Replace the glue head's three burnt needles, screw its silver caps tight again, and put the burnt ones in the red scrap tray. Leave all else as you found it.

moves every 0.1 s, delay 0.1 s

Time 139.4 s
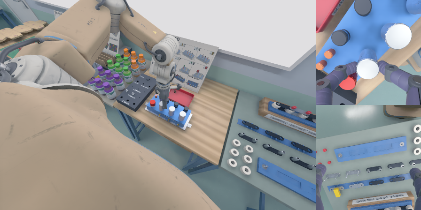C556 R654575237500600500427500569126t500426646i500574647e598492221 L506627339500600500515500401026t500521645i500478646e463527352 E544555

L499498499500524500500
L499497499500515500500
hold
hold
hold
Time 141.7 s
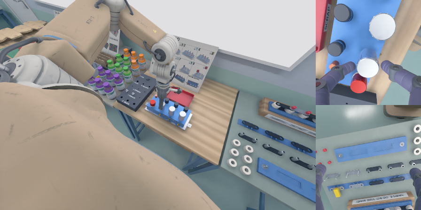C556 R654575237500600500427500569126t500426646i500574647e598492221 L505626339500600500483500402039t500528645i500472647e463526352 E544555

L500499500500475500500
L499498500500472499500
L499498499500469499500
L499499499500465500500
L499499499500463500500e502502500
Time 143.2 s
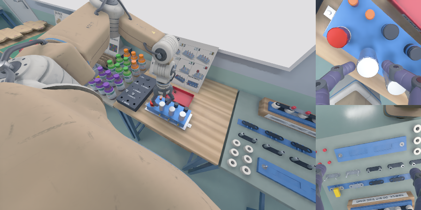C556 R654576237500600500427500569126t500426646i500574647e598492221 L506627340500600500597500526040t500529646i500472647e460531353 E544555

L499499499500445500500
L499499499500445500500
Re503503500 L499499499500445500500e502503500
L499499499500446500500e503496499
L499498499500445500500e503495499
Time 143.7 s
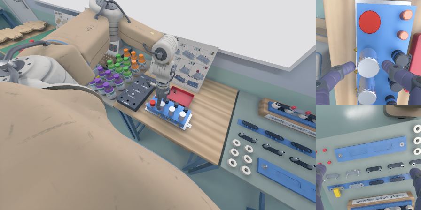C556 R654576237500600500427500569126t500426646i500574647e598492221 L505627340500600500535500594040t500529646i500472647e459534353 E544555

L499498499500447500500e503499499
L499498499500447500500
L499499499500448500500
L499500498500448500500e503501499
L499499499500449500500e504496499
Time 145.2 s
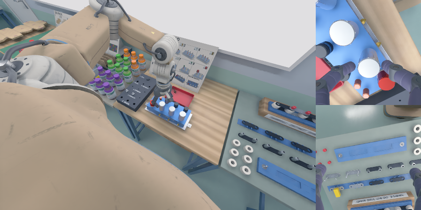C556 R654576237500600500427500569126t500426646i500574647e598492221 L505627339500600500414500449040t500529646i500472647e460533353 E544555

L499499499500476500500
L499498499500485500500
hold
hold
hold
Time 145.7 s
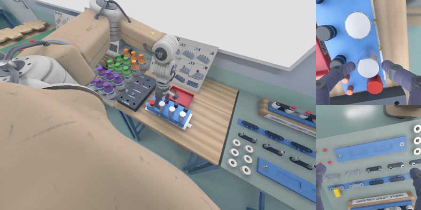C556 R654576237500600500427500569126t500426646i500574647e598492221 L505626339500600500435500424040t500529646i500472647e459535353 E544555

hold
L500499499
L500500499
L499501499
hold
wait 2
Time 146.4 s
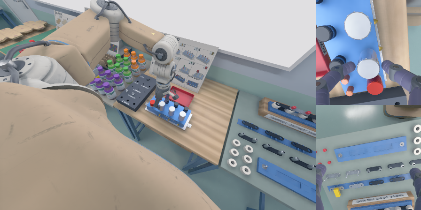C556 R654576237500600500427500569126t500426646i500574647e598492221 L505627339500600500435500424040t500529646i500472647e459535353 E544555

Lt500494500i500505500
hold
Lt500494500i500505500
Lt500499500i500505500
Lt500492497i500511497
Lt500477490i500531486
Lt500465482i500546472
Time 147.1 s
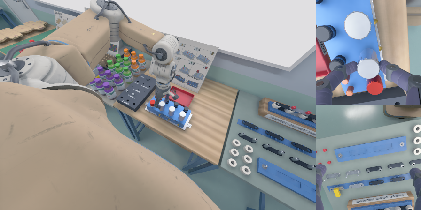C556 R654576237500600500427500569126t500426646i500574647e598492221 L505627339500600500435500424028t500522646i500478646e459535353 E544555

Lt500463479i500549467
Li500549467
hold
hold
L500497499500509500500
L499497499500519500500
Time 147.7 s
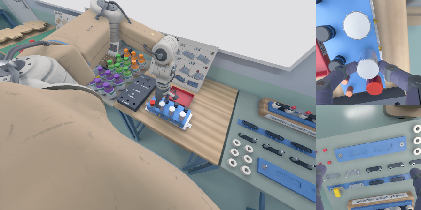C556 R654575237500600500427500569126t500426646i500574647e598492221 L505627339500600500435500424026t500521645i500478646e459535353 E544555

L499497499500526500500e503495499
L500497499500529500500e503494500
L500497499500531500500e504495499
L499497499500534500500e502495500
L499497499500536500500
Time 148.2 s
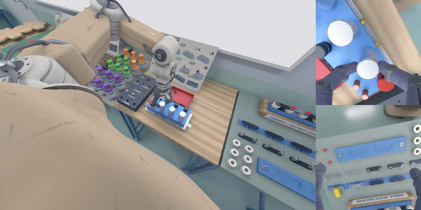C556 R654576237500600500427500569126t500426646i500574647e598492221 L505627339500600500409500459026t500521645i500478646e460534353 E544555

L499497500500539500500
L500497500500541500500
L500497500500543500500
L500497500500546500500
L500497499500547500500e504493499
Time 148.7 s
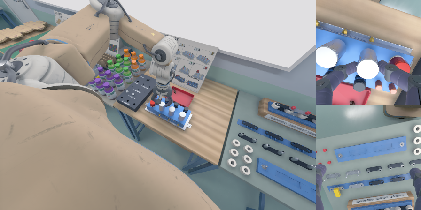C556 R654576237500600500427500569126t500426646i500574647e598492221 L505628339500600500404500528026t500521645i500478646e460533353 E544555

L500497499501550500500e506492498
L500497499501550500500e506493498
L500498499500551500500e504495499
L500498499500553500500e504494499
L500497499500555500500
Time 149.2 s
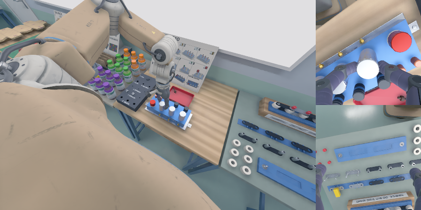C556 R654575237500600500427500569126t500426646i500574647e598492221 L505627340500600500458500591026t500521645i500478646e461529353 E544555

L500497499501556500500
L500497499501555500500
L500497499501556500500
L500497499500554500500e501501500
L500497499500554500500e501500500
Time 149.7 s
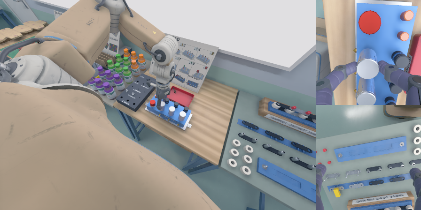C556 R654575237500600500427500569126t500426646i500574647e598492221 L505627340500600500551500586026t500521645i500478646e462527352 E544555

L500497499500554500500e504497499
L500497499501554500500e504499499
L500497499501553499500e500502500
L500497499500552499500
L500497499500549500500
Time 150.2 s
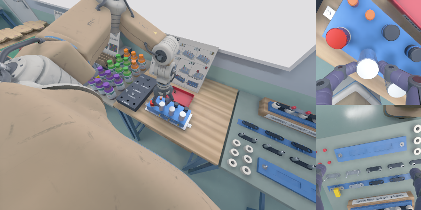C556 R654575237500600500427500569126t500426646i500574647e598492221 L506627340500600500600500508026t500520645i500478646e463527352 E544555

L500498499500549500500
L499498499500547499500t500465481i500550466e500503500
L499498499500545499500e498504501
L499498499500543499500
L499498499500541500500
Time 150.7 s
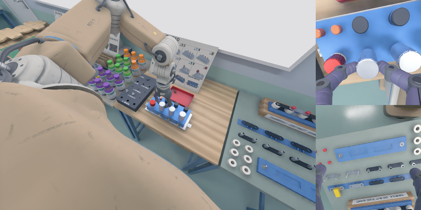C556 R654576237500600500427500569126t500426646i500574647e598492221 L506628340500600500573500432026t500521645i500478646e463528352 E544555

L499498499500539500500
L499498499500536500500
L499498499500532500500
L499498499500531500500
L499497499500528500500
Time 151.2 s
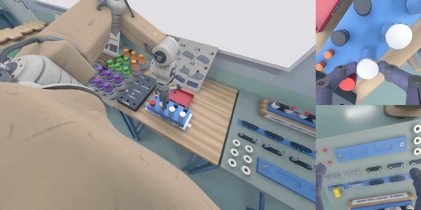C556 R654576237500600500427500569126t500426646i500574647e598492221 L506628339500600500515500401026t500521645i500478646e463527352 E544555

L499497499500524500500
L499497499500515500500
hold
hold
hold
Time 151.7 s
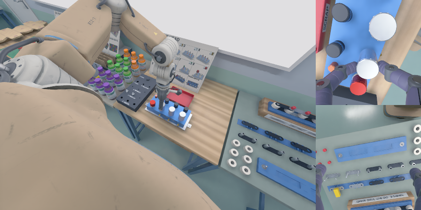C556 R654576237500600500427500569126t500426646i500574647e598492221 L505628339500600500482500402026t500521645i500478646e464526352 E544555

hold
hold
L499496499
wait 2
Lt500473487i500541477
Lt500490497i500516495
L499495500t500501500i500499500
Lt500503500i500497500
Lt500504500i500496500
hold
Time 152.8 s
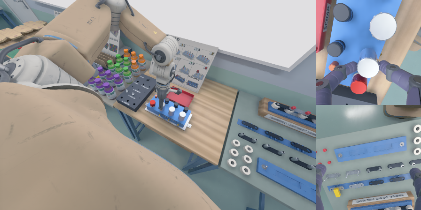C556 R654576237500600500427500569126t500426646i500574647e598492221 L505627339500600500482500402031t500524646i500476647e463525352 E544555

hold
Lt500502500i500498500
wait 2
L499499499500499500500t500501500
L500499499500490500500
L500499499500479500500e502500499
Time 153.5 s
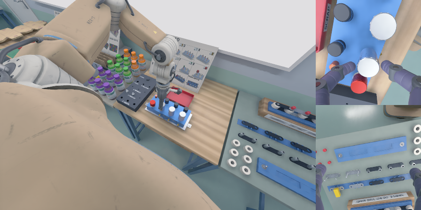C556 R654576237500600500427500569126t500426646i500574647e598492221 L505627340500600500483500402039t500528646i500472647e463525352 E544555

L500499499500471500500e501501500
L499499499500465500500e501503500
L499498500500460499500
L498499499500457500500
L499498499500454500500
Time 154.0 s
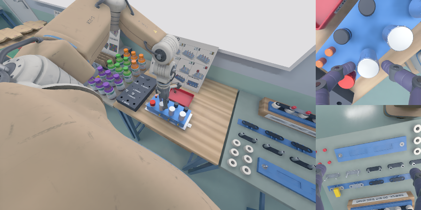C556 R654575237500600500427500569126t500426646i500574647e598492221 L506627340500600500534500406039t500528646i500472647e463526352 E544555

L500498499500451500500
L500499499500448500500
L499499499500448500500e501504500
L499499499501448500500
L499499499501449500500
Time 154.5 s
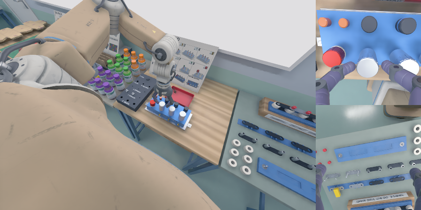C556 R654575237500600500427500569126t500426646i500574647e598492221 L506626340500600500596500474039t500528646i500472647e461529353 E544555

L499499499500451500500
L499498500500454500500
L499498500500458500500
L499499499500463500500
L499499499500468500500e501501500
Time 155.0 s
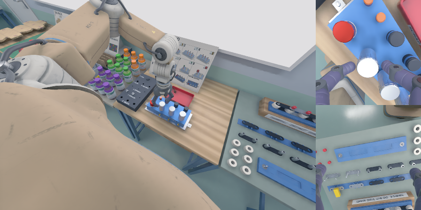C556 R654575237500600500427500569126t500426646i500574647e598492221 L505626340500600500588500547039t500528646i500472647e460531353 E544555

L498499499500473500500e501500500
L499498499500483500500
L499498499
hold
hold
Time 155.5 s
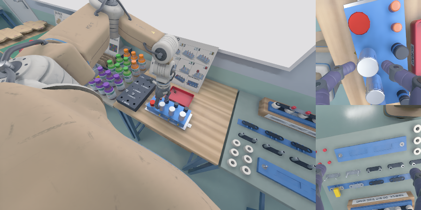C556 R654576237500600500427500569126t500426646i500574647e598492221 L505627340500600500565500576039t500528646i500472647e460532353 E544555

hold
hold
L499500499
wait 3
Lt500496500i500505500
hold
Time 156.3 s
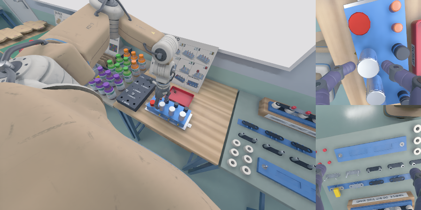C556 R654575237500600500427500569126t500426646i500574647e598492221 L505627340500600500565500576039t500528646i500472647e460532353 E544555

Lt500496500i500505500
Lt500496500i500505500
Lt500500501i500502499
Lt500487495i500521492
Lt500473487i500540479
L500499499t500464480i500550467
hold
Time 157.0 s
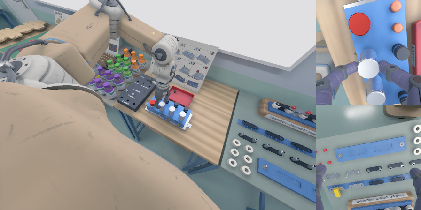C556 R654575237500600500427500569126t500426646i500574647e598492221 L505627340500600500565500576026t500522645i500479646e460532353 E544555

hold
L500498498500510500500
L500498499500520500500
L500498499500529500500
L500498498500534499500t500468483i500547470
L500498498500540499500t500473488i500541478
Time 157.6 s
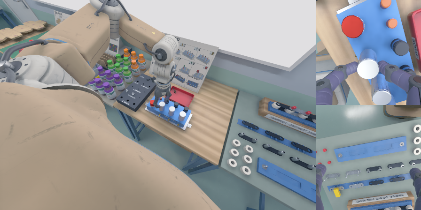C556 R654575237500600500427500569126t500426646i500574647e598492221 L505627340499600500581501559026t500521645i500479646e460532353 E544555

L500499498500543499500t500479492i500533485
L500499498501544500500e505494499
L500498498501543500500t500475489i500538480e505493499
L500499498500541500500t500471486i500542476e504495499
L500499498500538500500t500468484i500546472e504496499
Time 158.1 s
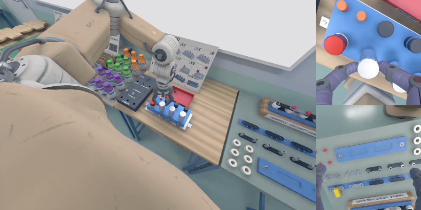C556 R654575237500600500427500569126t500426646i500574647e598492221 L505627340500600501599500490027t500522645i500479646e462529353 E544555

L499499498500532500500t500465481i500549467
L499499498500526500500
L499499498500515500500
hold
hold
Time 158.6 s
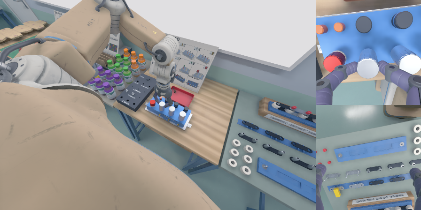C556 R654575237500600500427500569126t500426646i500574647e598492221 L506627340500600500582500443026t500521645i500479646e462528352 E544555

L499499499500505500500
L499499499500510500500
L499499499500515500500
L499499499500517500500
L499499499499519500500
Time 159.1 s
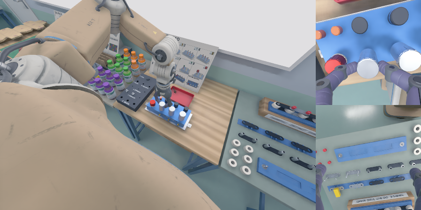C556 R654575237500600500427500569126t500426646i500574647e598492221 L506627340500600501574501433026t500521645i500479646e463528352 E544555

L499499499499519499500
L499498499500517499500
L499498499500513500500
L499499499500508500500
hold
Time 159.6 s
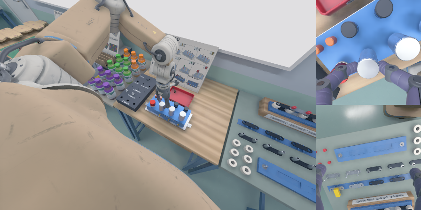C556 R654575237500600500427500569126t500426646i500574647e598492221 L506627340500600500551500414025t500521645i500479646e463527352 E544555

hold
L499498499500507500500
L499498499500513500500
L499498499500517500500
L499498499500520500500
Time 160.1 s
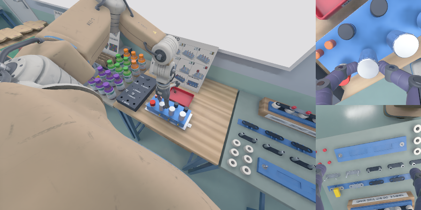C556 R654575237500600500427500569126t500426646i500574647e598492221 L506627340500600500543500410025t500521645i500479646e463527352 E544555

L498498499500519500500
L497498498500516500500e503496499
L497498498500511500500
hold
hold
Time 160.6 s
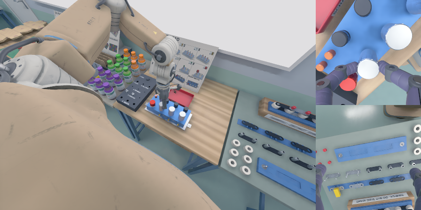C556 R654576237500600500427500569126t500426646i500574647e598492221 L506628340500600500519500402025t500521645i500479646e463526352 E544555

hold
L498498499500509500500
L498498498500517500500
L498498498500521500500
L496498498500519500500
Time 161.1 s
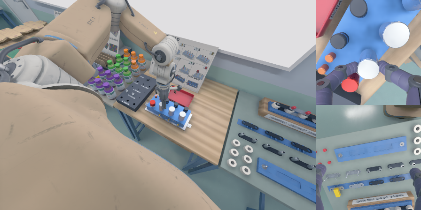C556 R654576237500600500427500569126t500426646i500574647e598492221 L506628339500600500509500400025t500521645i500479646e463526352 E544555

L495498499500513500500
hold
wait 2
Lt500482493i500528488
Lt500499500i500501500
Lt500502500i500498500
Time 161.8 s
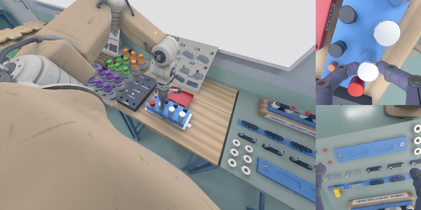C556 R654576237500600500427500569126t500426646i500574647e597492221 L506628339501600501492501400024t500520645i500480646e463525352 E544555

Lt500504500i500497500
Lt500508500i500493500
Lt500509500i500492500
Lt500505501
Li500498500
